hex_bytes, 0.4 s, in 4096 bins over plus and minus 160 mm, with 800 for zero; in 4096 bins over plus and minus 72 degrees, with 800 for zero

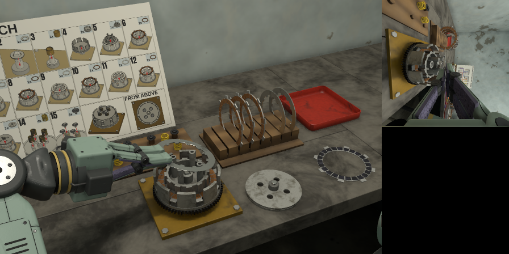R -68 412 505, 81 28 51, 23 -96 15, 1. Base. Camera 538, -1 57 82, 100 3 0

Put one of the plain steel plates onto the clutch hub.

7FE7958468007EA805FFF800800800
